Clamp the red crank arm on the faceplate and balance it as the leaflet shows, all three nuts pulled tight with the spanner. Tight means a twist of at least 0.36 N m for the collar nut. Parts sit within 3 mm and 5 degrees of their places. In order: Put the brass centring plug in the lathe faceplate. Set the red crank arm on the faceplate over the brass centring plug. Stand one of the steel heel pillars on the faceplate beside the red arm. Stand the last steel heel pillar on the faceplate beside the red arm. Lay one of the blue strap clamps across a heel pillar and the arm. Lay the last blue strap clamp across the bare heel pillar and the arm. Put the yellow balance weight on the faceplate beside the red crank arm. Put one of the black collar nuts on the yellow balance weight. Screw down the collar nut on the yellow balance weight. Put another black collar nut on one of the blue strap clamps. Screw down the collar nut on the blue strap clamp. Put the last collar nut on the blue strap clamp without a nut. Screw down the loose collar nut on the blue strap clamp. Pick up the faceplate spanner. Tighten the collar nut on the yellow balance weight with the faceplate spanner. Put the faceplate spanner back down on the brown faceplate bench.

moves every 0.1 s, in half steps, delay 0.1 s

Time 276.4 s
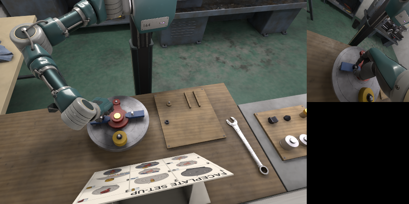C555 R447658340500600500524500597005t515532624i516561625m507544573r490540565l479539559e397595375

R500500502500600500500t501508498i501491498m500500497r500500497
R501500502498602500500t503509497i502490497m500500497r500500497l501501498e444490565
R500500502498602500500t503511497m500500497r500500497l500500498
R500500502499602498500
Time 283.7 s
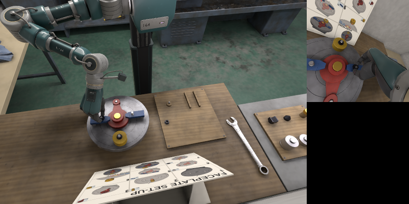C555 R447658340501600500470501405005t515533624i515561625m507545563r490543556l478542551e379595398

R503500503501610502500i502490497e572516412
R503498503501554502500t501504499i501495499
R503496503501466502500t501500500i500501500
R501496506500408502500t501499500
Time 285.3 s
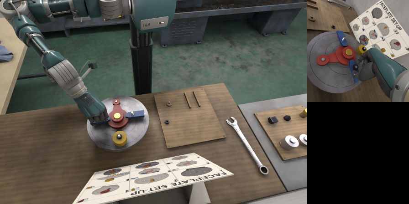C555 R447658340499600500583501444013t515526624i516567625m507544571r490541563l478540557e373591411

R503498503500412500500m500500502r500500502
R503498503500400500500m500500502l501500501
R503498503500390500500r500499501
R503500503500388500500l500499501e551502415
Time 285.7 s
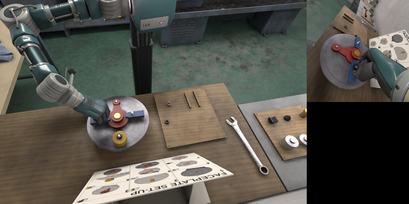C555 R447658340500600500600500506014t515526624i516567625m506543573r490541566l478540559e378594400

R501500502500388500500l500499501
R501496502500388502500
R501500504501388502500t500504500i499496500e564504429
R501502504500386502500
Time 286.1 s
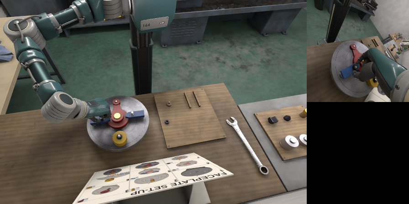C555 R447658340501600499562500578013t515526624i516567625m507543574r490540566l478539560e389595383

R500500502500412502500t500504500i500495500
R500500502499458504500t500504500i501495500
R500500502499488504500i500497500
Rt500504500i500500499
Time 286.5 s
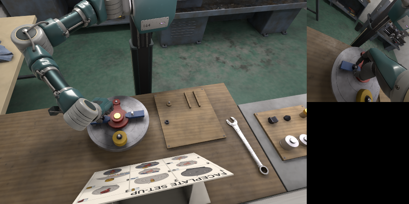C555 R447658340501600500507500600007t515531624i515563626m507543574r490540566l478539560e398596375

Rt501502499i501495498
Rt501506498i501490497m500500498r500500498l500501498
R501500504500508500500t502510497i502486496m500500497r500500497l501500497
R501500504500548500500m500500497r500500497l501501497
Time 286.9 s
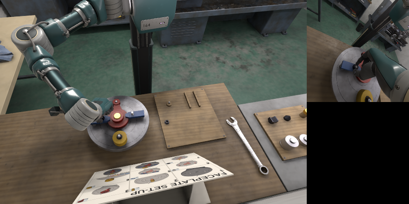C555 R447658340500600500506500600005t514532624i515562625m507544573r490540565l478539559e398596375

R500500502500588500500m500500497r500500497l501501497e458498539
R500500502500608500500i502489497m500500497r500500497
R500500502500612500500m500500497r500500497l500500498
R499498504498612500500m500500497r500500497l500500498
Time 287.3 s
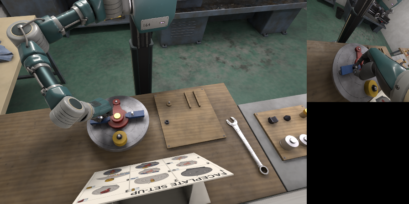C555 R447658340500600500557500582005t515532624i516561625m507544570r490540562l479540555e391595382

R499500504498612500500
R499500504500614500500m500500497r500501497l500501498
R499500504500610500500
R501500504498598500500t503510497m500500497l500501498
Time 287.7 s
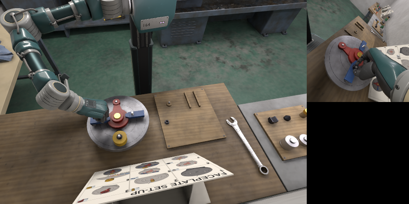C555 R447658340499600501600501503004t514533624i516561625m507544566r490541558l478541553e377593402

R501500504498586500500
R501500504498578500500m500501498r500501499
R501500504498574500500
R501500506500572500500
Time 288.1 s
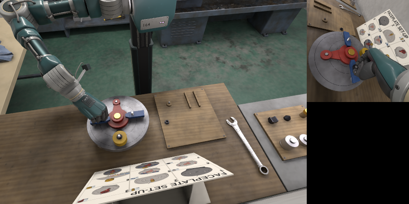C555 R447658339499600500586501449004t515533624i516561625m507544563r490541557l478541551e374591410

R503502507500570500500r499502499
R503502505500570500500
R503500505500574502500
R503500505500576502500
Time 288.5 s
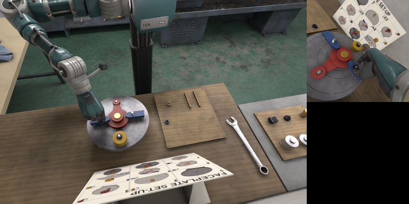C555 R447658340500600501549500413005t515533624i516561626m507545563r490543556l478542551e373591412

R505500505498586501500
R503500503500596500500e531516429
R503500503500604500500
R503500503500608502500e562516400
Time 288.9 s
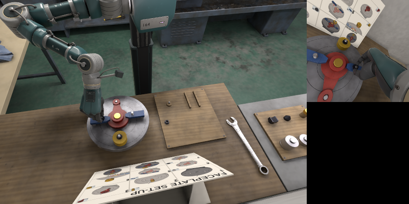C555 R447658340501600501477501403005t515533624i516561625m507545563r490543556l478542551e379595397

R503500503500612502500
R503500503501610502500t502509498i501490497
R503498503501546502500t501504499i500496499
R503498503501456502500t501500500i500501500
